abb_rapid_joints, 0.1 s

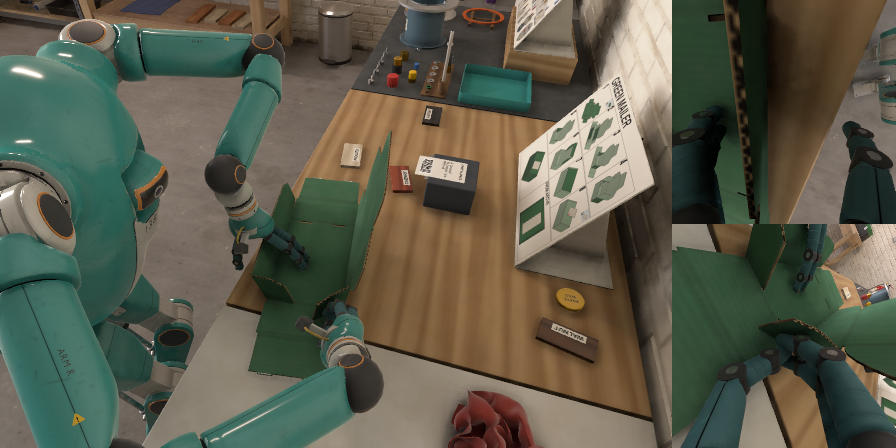R joints 37 69 -25 93 125 -67 -48, 455 -235 36, 2 84 -55, 57 44 69, 0, tips 0 0 142, 12 -1 145, -12 -1 144. L joints 104 27 -93 118 -119 76 -79, 356 -50 -5, 26 -9 -96, -91 31 -27, 126, tips 0 75 145, 12 -74 147, -12 -74 146. Torso joints 432. Base. Camera 363 -716 742, 14 70 -70, 98 -18 1
T_ROB_R: MoveAbsJ [37.3,68.5,-24.6,93.3,124.8,-67.0,-47.6], vmax, fine, tool0;
T_ROB_R: g_MoveTo 0.0;
T_ROB_R: Set_thumb [0.0,0.0,141.9];
T_ROB_R: Set_index [11.5,-0.8,144.5];
T_ROB_R: Set_middle [-11.5,-1.3,144.1];
T_ROB_L: MoveAbsJ [104.0,27.5,-93.5,118.3,-119.3,75.8,-79.4], vmax, fine, tool0;
T_ROB_L: g_MoveTo 126.1;
T_ROB_L: Set_thumb [0.0,75.4,145.1];
T_ROB_L: Set_index [11.5,-74.2,146.5];
T_ROB_L: Set_middle [-11.5,-74.1,146.4];
Set_torso [431.7];
Set_base [0.0,0.0,0.0];

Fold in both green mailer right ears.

T_ROB_R: MoveAbsJ [34.8,70.8,-24.2,98.3,123.9,-61.3,-40.8], vmax, fine, tool0;
T_ROB_R: g_MoveTo 0.5;
T_ROB_R: Set_thumb [0.0,15.5,131.9];
T_ROB_R: Set_index [11.5,-14.6,136.7];
T_ROB_R: Set_middle [-11.5,-14.7,136.3];
T_ROB_L: MoveAbsJ [103.6,27.4,-93.5,116.3,-116.6,75.0,-81.8], vmax, fine, tool0;
T_ROB_L: g_MoveTo 117.8;
T_ROB_L: Set_thumb [0.0,76.0,145.6];
T_ROB_L: Set_index [11.5,-65.3,149.6];
T_ROB_L: Set_middle [-11.5,-65.3,149.6];
